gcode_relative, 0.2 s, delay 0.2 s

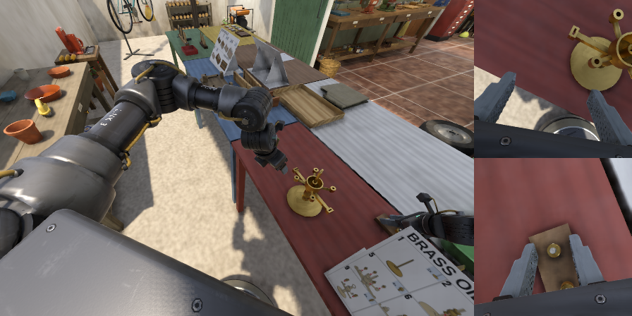R 582 -423 34, 40 30 -87, 60 -80 0, 38. L 548 45 213, 42 -25 -87, -51 -86 0, 84. Base. Camera 124 28 698, 62 24 -75, 36 -93 0

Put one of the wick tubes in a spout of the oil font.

T1 G91 G1 X0.0 Y0.0 Z0.0 A0.0 B0.0 C0.0 S0.0
